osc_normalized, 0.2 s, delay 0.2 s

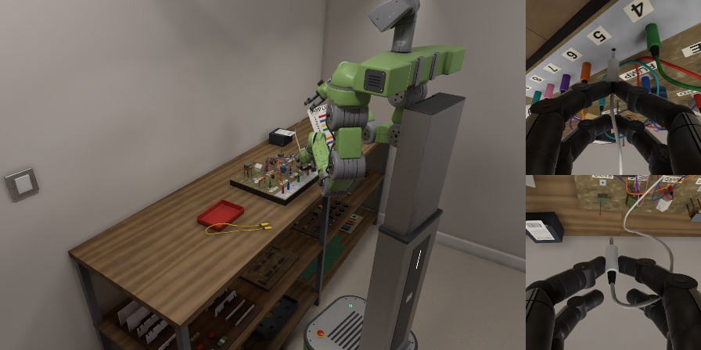R 579 -228 375, 65 17 -74, -26 96 0, 4, tips 18 -11 146, 18 9 146, -18 21 146, -18 -18 146. L 504 -107 105, 54 -31 -78, 50 87 0, 1, tips 19 8 147, 18 -10 147, -18 -7 146, -18 4 146. Base. Camera -562 1172 921, 65 -61 -47, -69 -73 0

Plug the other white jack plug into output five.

[0.000, 0.000, 0.000, 0.000, 0.000, 0.000, 1.00, 0.000, 0.000, 0.000, 0.000, 0.000, 0.000, 0.000, 0.000, 0.000, 0.000, 0.000, 0.000, 0.000, 0.000, 0.000, 0.000, 0.000, 0.000, 1.00, 0.000, 0.000, 0.000, 0.000, 0.000, 0.000, 0.000, 0.000, 0.000, 0.000, 0.000, 0.000, 0.000, 0.000, 0.000]
